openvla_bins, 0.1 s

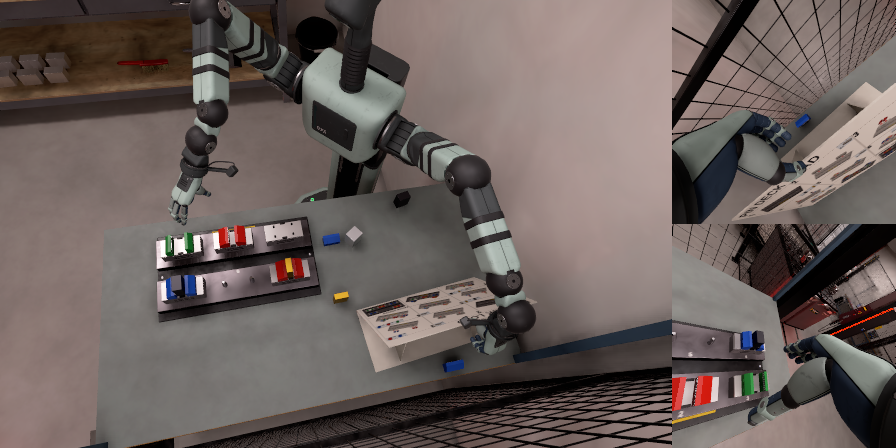R -370 -44 1035, -8 41 91, -55 74 -38, 81, tips 13 -10 103, 18 89 104, 3 90 105, -11 90 102. L 335 261 963, -21 -9 97, -29 -95 -15, 34, tips 12 -17 104, 18 -63 105, 3 -63 105, -11 -63 102. Base. Camera 2129, 8 -41 -91

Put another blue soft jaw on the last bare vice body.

128 128 128 128 128 128 255 128 128 128 128 128 128 128 128 128 128 128 128 127 128 133 128 128 128 77 128 127 128 128 128 128 128 129 128 128 128 128 128 128 128
